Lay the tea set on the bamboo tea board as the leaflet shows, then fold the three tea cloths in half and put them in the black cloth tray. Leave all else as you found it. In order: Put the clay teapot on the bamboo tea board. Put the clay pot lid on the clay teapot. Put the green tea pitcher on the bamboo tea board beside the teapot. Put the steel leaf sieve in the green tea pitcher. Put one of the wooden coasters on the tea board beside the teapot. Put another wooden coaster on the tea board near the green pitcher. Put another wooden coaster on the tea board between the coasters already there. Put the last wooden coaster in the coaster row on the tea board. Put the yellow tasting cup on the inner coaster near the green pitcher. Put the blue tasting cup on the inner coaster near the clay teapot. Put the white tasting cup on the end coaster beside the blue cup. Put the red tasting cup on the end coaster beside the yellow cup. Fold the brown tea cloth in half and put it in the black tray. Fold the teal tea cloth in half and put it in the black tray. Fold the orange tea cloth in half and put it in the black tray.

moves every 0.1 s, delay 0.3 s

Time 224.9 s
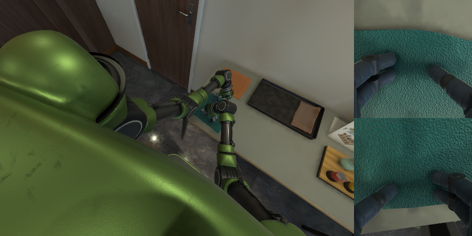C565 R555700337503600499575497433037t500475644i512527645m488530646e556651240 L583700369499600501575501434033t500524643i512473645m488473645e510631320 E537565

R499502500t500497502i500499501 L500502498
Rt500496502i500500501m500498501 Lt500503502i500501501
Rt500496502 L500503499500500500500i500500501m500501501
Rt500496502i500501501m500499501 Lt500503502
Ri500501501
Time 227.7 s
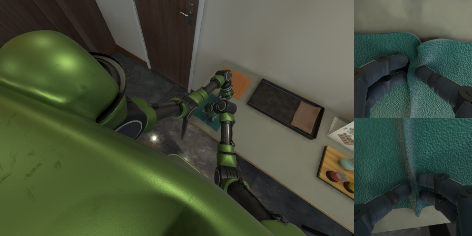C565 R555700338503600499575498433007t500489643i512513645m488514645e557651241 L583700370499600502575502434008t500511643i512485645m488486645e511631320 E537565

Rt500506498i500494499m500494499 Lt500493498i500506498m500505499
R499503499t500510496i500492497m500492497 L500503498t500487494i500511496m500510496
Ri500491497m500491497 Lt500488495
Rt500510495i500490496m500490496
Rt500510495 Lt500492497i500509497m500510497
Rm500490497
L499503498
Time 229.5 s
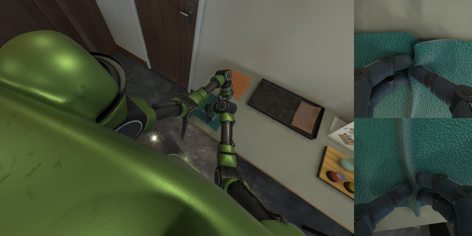C565 R554699337503600499575498433002t500491643i512511645m488510645e556651240 L583699369499600501575501434000t500506642i512490644m488490645e510631319 E537565

R500480499 L500480499
R500481499500499500500 L500481500500499500500t500490495i500509496m500510496
R501481499 L500480500
R501481499500498501500 L500480500500498500500
R502480499500497501500 L500479500499498499500
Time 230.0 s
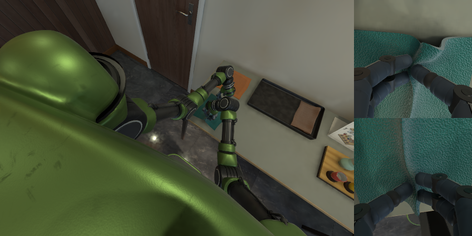C565 R554691337503600499575498433002t500491643i512511645m488510645e556650241 L583691369499600501575501434000t500506643i512490645m488490646e509632319 E537565

R502480499500497501500 L500479500499497499500
R503480500501497501500 L499480501499497499500
R503480500501497501500 L499480501
R503480501 L500480502500498500500i500510497
R503480501i500490496 L502480503500498500500
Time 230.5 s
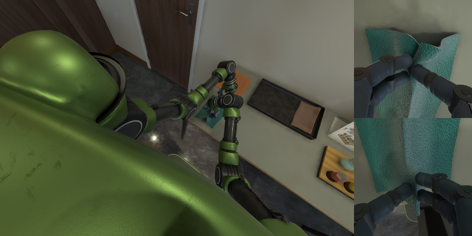C565 R555683337502600500577498436002t500492643i512511645m488510645e557650243 L583683370500600500577500436000t500506643i512490645m488490646e509632319 E537565

R503480502 L503481503
R503481502 L503481503t500489495m500510496
R503482503 L502481503
R503482503 L503480503i500510496m500511496
R503482503m500491497 L503480503
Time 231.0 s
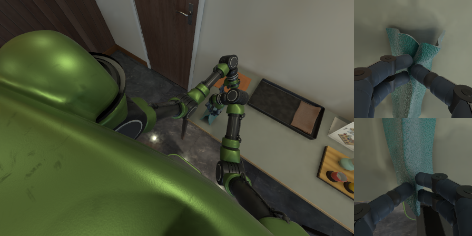C565 R556675338501600501578500438002t500492643i512511645m488510645e558648245 L583675371500600500579500438000t500506643i512491645m488490645e510631320 E537565

R503481503 L504480504
R502481503500499500500 L503481504
R502481503i500489496 L503482504
R502482503 L503484503
R502485502t500511495 L502487502
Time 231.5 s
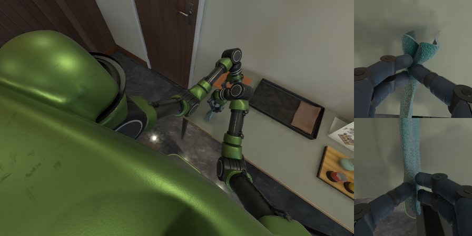C565 R558668340501600501578500438002t500492643i512511645m488510645e559646249 L585667373500600500579500438000t500506643i512491645m488491646e512628322 E537565

R502490501 L502490501
hold
hold
hold
hold
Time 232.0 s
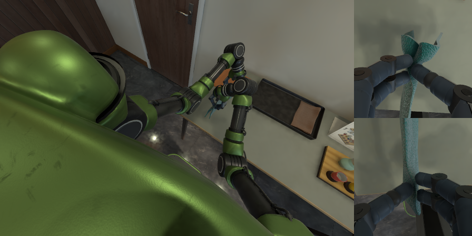C565 R559662341501600500579500438002t500492643i512511645m488510645e560644253 L586662374500600500579500438000t500506643i512491645m488491646e513625324 E537565

hold
hold
hold
hold
hold
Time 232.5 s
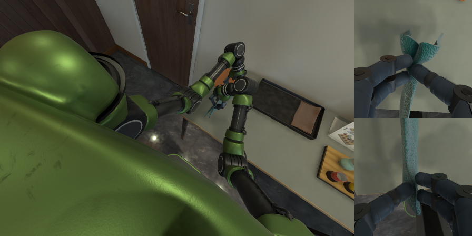C565 R559662341501600500579500438002t500492643i512511645m488510645e560644253 L586662374500600500579500438000t500506643i512491645m488491646e513625324 E537565

hold
hold
hold
hold
hold
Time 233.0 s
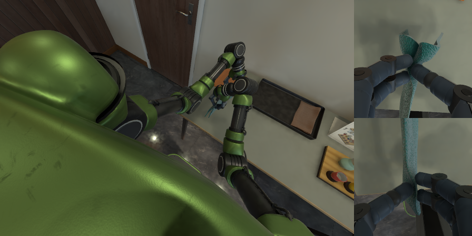C565 R559662341501600500579500438002t500492643i512511645m488510645e560644253 L586662374500600500579500438000t500506643i512491645m488491646e513625324 E537565

hold
hold
hold
hold
B504497500
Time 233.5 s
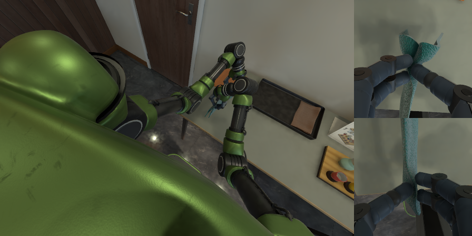C565 R559662341501600500579500438002t500492643i512511645m488510645e560644253 L586662374500600500579500438000t500506643i512491645m488491646e513625324 E537565

B511492500
B519486499
B525480499
B532475499
B538471499
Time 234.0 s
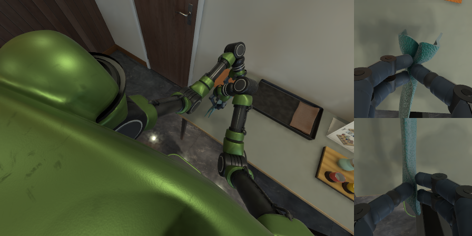C565 R560661341501600501579499438002t500492643i512511645m488510645e561644254 L587661375501600500579500438000t500506643i512491645m488491646e514625324 E537565

B543467498
B547464498
B551461498
B554459498
B555457497
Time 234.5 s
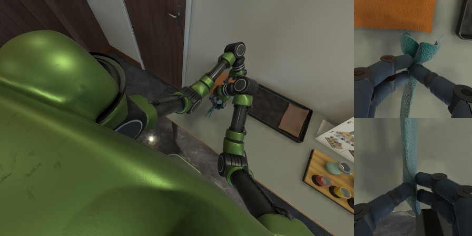C565 R559662341501600500579499438002t500492643i512511645m488510645e558644253 L586662374500600500579500438000t500506643i512491645m488491646e511625324 E537565

B556457497
B556457498
B554458498
B552460498
B549463498
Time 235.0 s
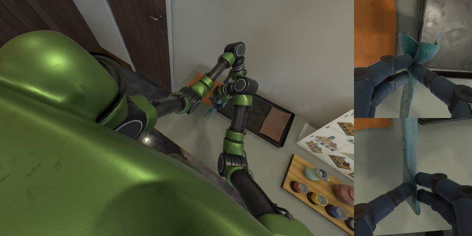C565 R559662341501600500579500438002t500492643i512511645m488510645e556644252 L586662374500600500579500438000t500506643i512491645m488491646e510625323 E537565

B545466498
B539469498
B534473499
B528479499
B521484499
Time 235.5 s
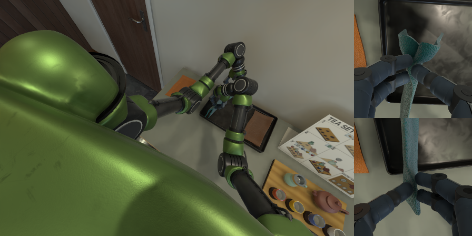C565 R558662341501600500579500438002t500492643i512511645m488510645e557644252 L585662374500600500579500438000t500506643i512491645m488491646e510625323 E537565

B514490499
B506495500
hold
hold
hold
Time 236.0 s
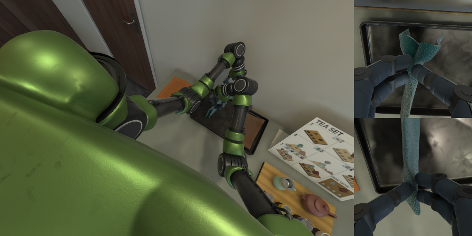C565 R558662341501600500579500438002t500492643i512511645m488510645e558644253 L585662374500600500579500438000t500506643i512491645m488491646e512625324 E537565

hold
hold
hold
L499499498
hold
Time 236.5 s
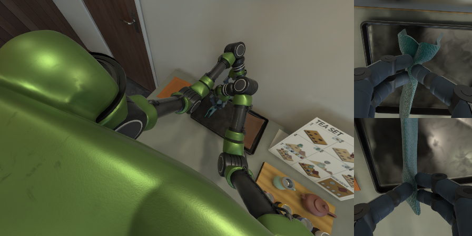C565 R559662341501600500579500438002t500492643i512511645m488510645e560644253 L586661374500600500579500438000t500506643i512491645m488491646e514625324 E537565

hold
hold
hold
hold
hold
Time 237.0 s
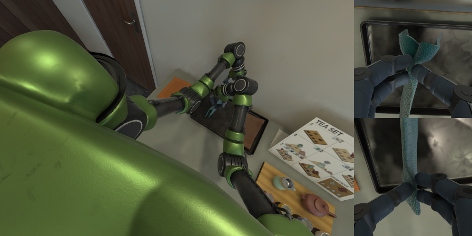C565 R559662341501600500579500438002t500492643i512511645m488510645e560644253 L586662374500600500579500438000t500506643i512491645m488491646e513625324 E537565

hold
hold
R498500499 L499500499
R497501499 L498501500
R495503499501500499500 L495503500501500499500
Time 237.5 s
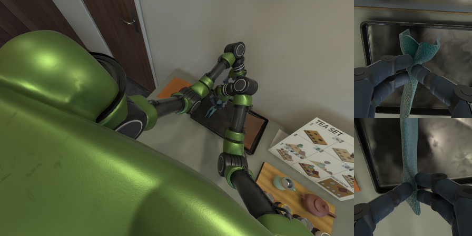C565 R559662341501600500579500438002t500492643i512511645m488510645e560644253 L586662374500600500579500438000t500506643i512491645m488491646e513625324 E537565

R492504500 L491504500502499499500
R489506500502499498500 L488506501502499498500
R486508500503499498500 L485508501503499498500
R485510500503499498500 L485510502503499498500
R485510501503499498500 L484510502503499498500
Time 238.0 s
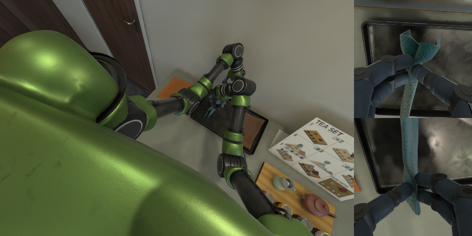C565 R557663341502600501579499438002t500492643i512511645m488510645e559644253 L584663374501600501579500439000t500506643i512491645m488491646e512626323 E537565

R484510501504499498500 L484510503503499498500
R484510500504499498500 L483510502503499497500
R486511499504499498500 L484509501503499498500
R489511498503499498500 L486509499503499498500
R496511496 L493509497
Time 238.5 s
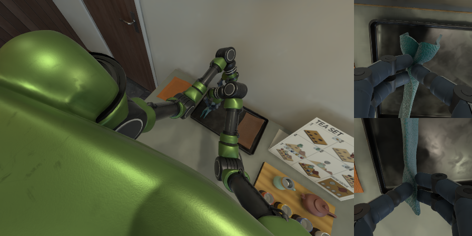C565 R551667342505600506580500440002t500492643i512511645m488510645e556646250 L578667376504600505580500440000t500506643i512491645m488491646e507632321 E537565

R502512494502500500500 L500511495502500500500
R507512492502500501500 L507512493502500501500
R511512491 L510512492
R512511490501500502500 L511511491502500501500
R512510490501500502500 L511511490502500502500
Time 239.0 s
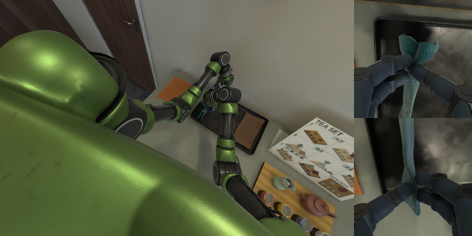C565 R549672342506599509580500440002t500492643i512511645m488510645e555648246 L574671376506599509580500440000t500506643i512491645m488491646e503637318 E537565

R512509489502500502500 L513511489
R513510488502500502500 L514510489502500502500
R514509488502500503500 L514509489502500502500
R514509488502500503500 L514508489503500503500
R514508488503500503500 L514508489503500503500
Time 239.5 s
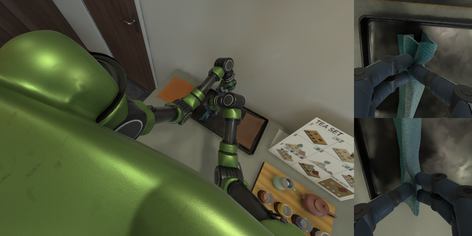C565 R554677338504599511580504440001t500492643i512511645m488509645e556650241 L579677372503599511580504440000t500506643i512491646m488491646e504637315 E537565

R514508488503500503500t500512495 L514508488503500503500
R514508488503500503500 L514508488502500503500
R514507489502500503500 L515506488502500503500m500511495
R514507488502500503500m500491496 L515506488502500503500
R515506488502500503500 L515506488503500503500
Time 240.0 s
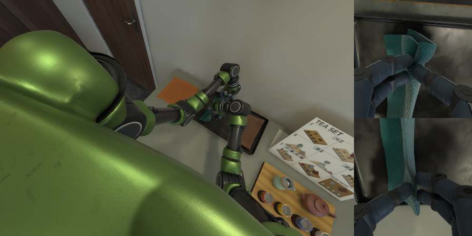C565 R560681334499599515580509441001t500492643i512511645m488509645e558653234 L585681368499599514580509441000t500506643i512491646m488491646e508636313 E537565

R515506487502500503500 L515506488503500503500
R515506488502500503500 L514506488503500503500
R515506488503500503500 L514506488503500502500
R515506488503500503500 L514505489503500502500
R514506488503500503500 L514505489502500503500
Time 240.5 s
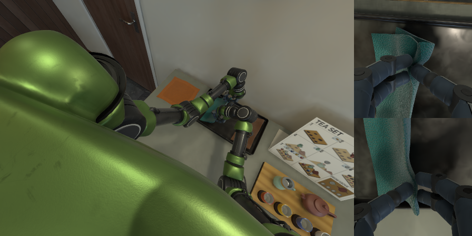C565 R566684329495598518579515441001t500492643i512511646m488509645e559654229 L591684363494598517579515441000t500506643i512491646m488491646e512635311 E537565

R514506488502500503500 L514505489502500503500
R514506488502500503500 L514505488502500503500
R514506487502500503500 L514505488503500503500
R513505487502500503500 L514504488503500503500
R514505487502500503500 L514504488
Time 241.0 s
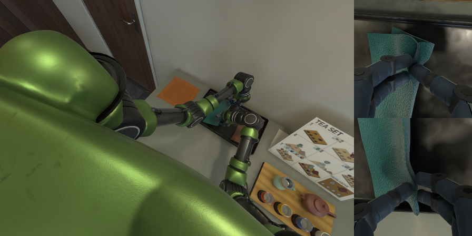C565 R572686325490597522579521442001t500492643i512511646m488509645e559655225 L597686359490597521579520442000t500506643i512490646m488491646e517632310 E537565

R514504488502500503500 L514504488502500502500
R515504488502500502500 L515504488502500502500
R516504488502500502500 L515505489502500502500
R515504488502500502500 L515504489502500502500
R515504488502500503500 L515504489502500502500
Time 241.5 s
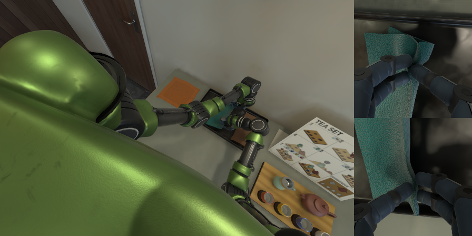C565 R578689320486596525577526442001t500492643i512511646m488509645e560655221 L603688354486596524578525442000t500506643i512490646m488491646e522629308 E537565

R514504488 L515504488502500502500
R513504488502500502500 L515504488503500502500
R512504488502500502500 L514504488502500502500
R510503490 L513503489502500502500
R509502492501500502500i500489496 L511502491502500502500
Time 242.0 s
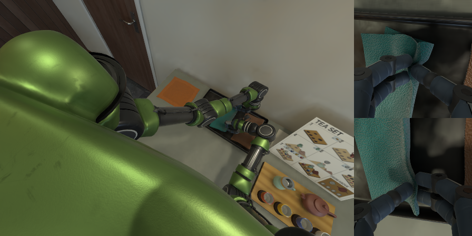C565 R585691315483595527576530443001t500492643i512511646m488509645e560656219 L610691350482595526577530443000t500506643i512490646m488490646e529623307 E537565

R506502494 L507501494
R504501496 L504500496t500489495
R501500497
Ri500488495
L499499500i500511495
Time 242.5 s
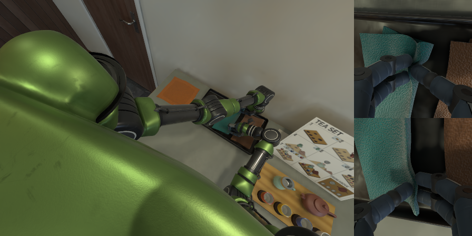C565 R589692312480593529576534444001t500492643i512511646m488509645e561656218 L615692346479594529576534444000t500506643i512490646m488490646e536615306 E537565

hold
hold
hold
Rt500511495i500490496m500493497 L498498500t500491496i500509496m500510496
Rt500504498i500495498m500498499 L498497500t500498499i500504498m500504498
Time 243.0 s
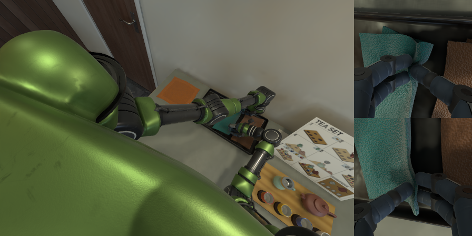C565 R589692311480593529576534444001t500492643i512511646m488509645e561656218 L615693346479593529576534444000t500506643i512490646m488490646e537613306 E537565

Rt500496501i500502500m500503501 L498497500500500500500t500507502i500497500m500497500
Rt500493502i500504501m500505502 Lt500510503i500495501m500495501
R499499500t500492502i500504501m500505502 Lt500511503i500495501m500495501
Lt500507502
R499498500t500491500i500508500m500508500 Lt500509500i500492500m500492500
R499497500t500494500m500507500 L498497500t500506500
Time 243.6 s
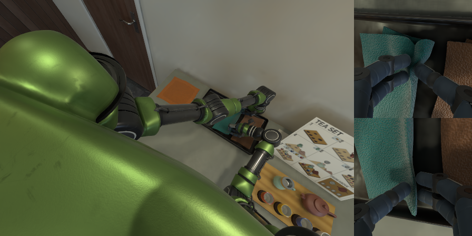C565 R589692311480594529576534444008t500487645i512513646m488512646e561656218 L615692346479593529576534444008t500513645i512488646m488487646e537613306 E537565

R498495500t500494500i500507500m500508500 L498495500t500506500i500493500m500493500
R499494501t500492500i500509500m500509500 L498493499t500508500i500491500m500491500
R499493500t500493500 L498493499
R500493499t500489500i500511500m500510500 L499493498t500510500i500489500m500489500
R501492498m500508500 L500492498
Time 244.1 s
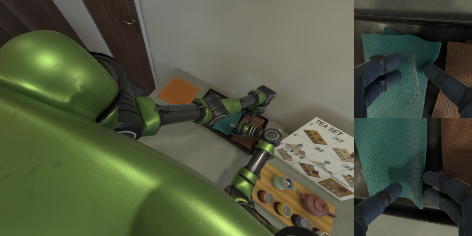C565 R589691311480594529576534444027t500478645i512521647m488521647e561656218 L615691346479593529576534444027t500523646i512479647m488479647e537614306 E537565

R502490497 L502490496
R503487497t500498500 L502486496
R503483496 L502481497
R502479498 L500479498
R499477499 L498478499
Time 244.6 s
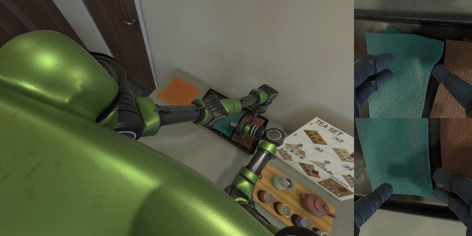C565 R590688311480594529576534444049t500466646i512532647m488532647e561656218 L616688345479594529576534444048t500533646i512468647m488467647e536614305 E537565

R498481500 L496482500
R498488501 L497488500
hold
hold
hold
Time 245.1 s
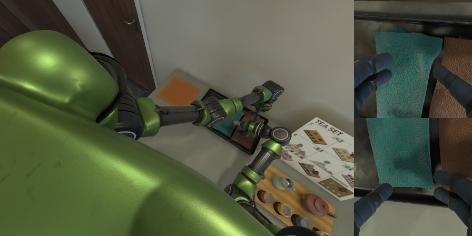C565 R591680310480594529576534444050t500466646i512533647m488533647e562655219 L616681345479594529576534444049t500534646i512467647m488467647e535616304 E537565

hold
hold
R498499499
R497499500 L497499500
hold
L497499500
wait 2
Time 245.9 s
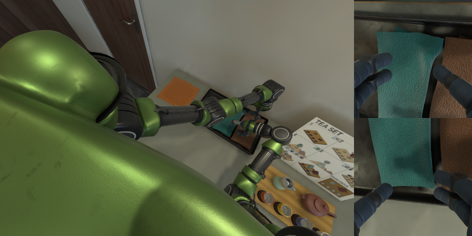C565 R591680311480594529576534444050t500466646i512533647m488533647e562655220 L616680345479593529576534444049t500534646i512467647m488467647e535616304 E537565

L498499502t500501500
L496500504501500499500t500502500i500499500m500499500
L494501507502501499500
L491503511503501498500t500503500i500497500m500498500
L488504515504502498500m500498500
L486504518504502497500t500503500i500497500m500497500
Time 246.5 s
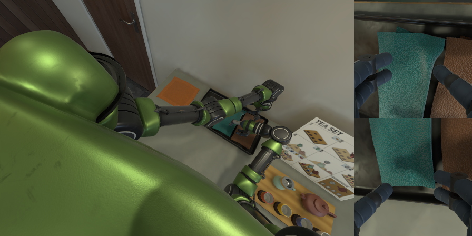C565 R590680311480594529576534444050t500466646i512533647m488533647e562655220 L616680345479593529576534444050t500534646i512467647m488467647e535617305 E537565

L486504519504502497500
L486504519505502497500t500502500i500497500m500497500
L486504518505502497500t500502500
L486503517505502497500t500503500i500497500m500497500
L486504518505502497500t500502500
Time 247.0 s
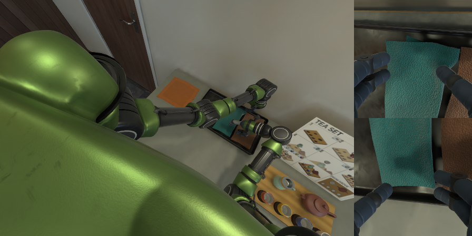C565 R590680311480594529576534444050t500466646i512533647m488533647e562655220 L612682352483593534575534444056t500538646i512464647m488464647e530622305 E537565

L486504519505502497500t500503500i500497500m500497500
L486506519505502497500i500498500
L487507518504502498500i500498500
L489510516503501498500
L491512515
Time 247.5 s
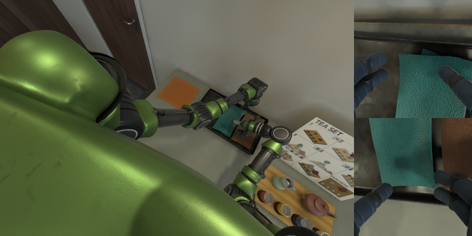C565 R590680311480594529576534444050t500466646i512533647m488533647e562655220 L607683359488591540575535444062t500540646i512461647m488461647e524628306 E537565

L493514511502500499500
L494514509
L495512506
L497508504
L498504502
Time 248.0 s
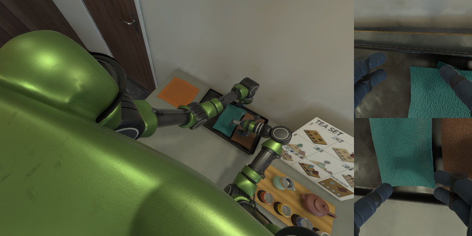C565 R590680311480594529576534444050t500466646i512533647m488533647e562655220 L603687366491589544575535444065t500542646i512459647m488460647e520631307 E537565

hold
hold
hold
L499500499
L500501498
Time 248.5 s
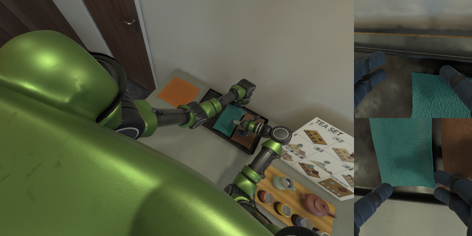C565 R590680311480594529576534444050t500466646i512533647m488533647e562655220 L602692368491589546575536445065t500542646i512459647m488460647e520631308 E537565

L501503498
L501504498
L500504499
L499504499
L498503500
L499502500
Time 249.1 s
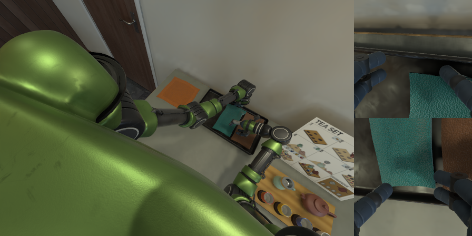C565 R590680311480594529576534444050t500466646i512533647m488533647e562655220 L602693368491589546575536445065t500542646i512459647m488460647e520630308 E537565

L499502500
L499501500
L498501500
hold
L498501500
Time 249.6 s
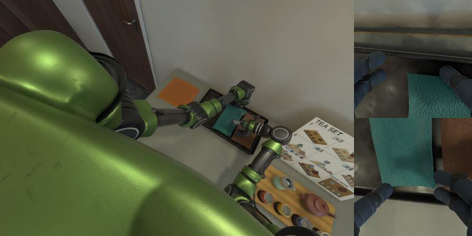C565 R590680311480594529576534444050t500466646i512533647m488533647e562655220 L602694368491589546575536445065t500542646i512459647m488460647e520630308 E537565

L499499500
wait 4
L498499500500500500500t500501500
L498500500
hold
hold
L499501500
L498501500
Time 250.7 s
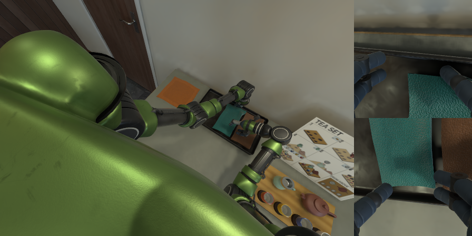C565 R590680311480594529576534444050t500466646i512533647m488533647e562655220 L602694368492589545575535445066t500542646i512459647m488460647e520630308 E537565

L497501502
L495501503
L494501504
L493501504t500499500
L493501504
L493501504t500497500
L493501504
L494501503
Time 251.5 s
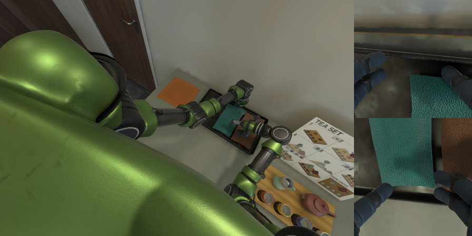C565 R590680311480594529576534444050t500466646i512533647m488533647e562655220 L601694369492589545575535444067t500544645i512459647m488460647e519631309 E537565

Lt500497500
Lt500496500
hold
hold
Lt500497500
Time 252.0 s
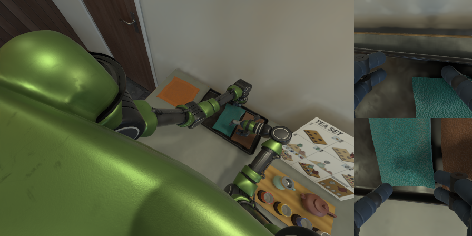C565 R590680311480594529576534444050t500466646i512533647m488533647e562655220 L600695370492589545576535445067t500544645i512459647m488460647e518631309 E537565

L497500501
L495501502
L494500503
L493500504
L493501504
L493501503t500498501
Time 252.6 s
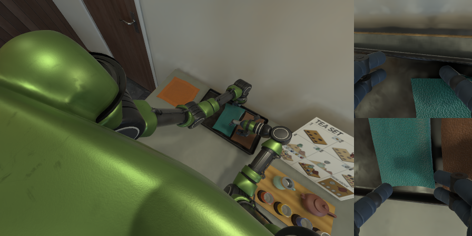C565 R590680311480594529576534444050t500466646i512533647m488533647e562655220 L599695371492589545575535445065t500541645i512459647m488460647e518632309 E537565

L493500503
L492501503t500498501
L492501503t500498500
L492501503
hold
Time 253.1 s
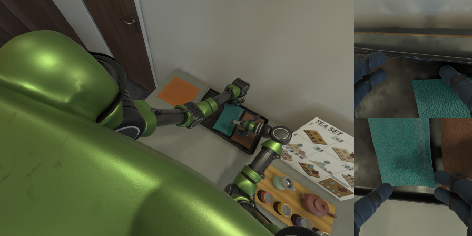C565 R590680311480594529576534444050t500466646i512533647m488533647e562655220 L597695372492589545576535445065t500542646i512459647m488460647e517632309 E537565

L495501502
L497501501
hold
hold
Li500501500m500501500
